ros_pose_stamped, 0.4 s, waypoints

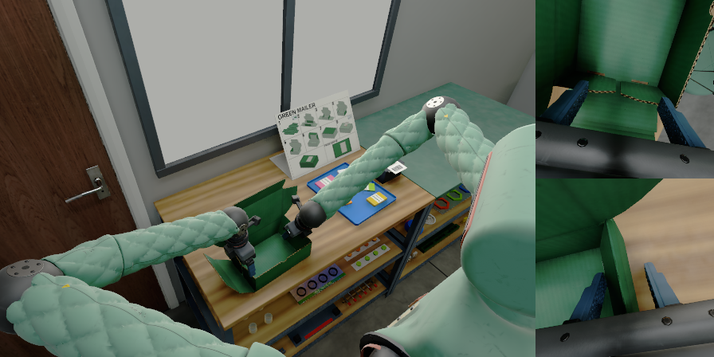R 674 -132 35, 46 2 -89, 4 -100 0, 50. L 630 98 87, -1 -10 -100, -100 -4 2, 90. Base. Camera 50 389 1022, 62 -42 -66, -56 -83 0
right_pose: {position: {x: 0.6741, y: -0.1316, z: 0.0351}, orientation: {x: -0.972, y: -0.020, z: -0.235, w: 0.006}}
right_gripper: {position: 0.0502}
left_pose: {position: {x: 0.6303, y: 0.0985, z: 0.0873}, orientation: {x: 0.720, y: -0.692, z: 0.028, w: 0.039}}
left_gripper: {position: 0.0903}
base: {forward: 0.0000, left: 0.0000, turn_left: 0.000}

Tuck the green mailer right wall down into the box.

right_pose: {position: {x: 0.6749, y: -0.1310, z: 0.0350}, orientation: {x: -0.972, y: -0.020, z: -0.233, w: 0.003}}
right_gripper: {position: 0.0066}
left_pose: {position: {x: 0.6301, y: 0.0990, z: 0.0809}, orientation: {x: 0.720, y: -0.692, z: 0.029, w: 0.038}}
left_gripper: {position: 0.0904}
base: {forward: 0.0000, left: 0.0000, turn_left: 0.001}
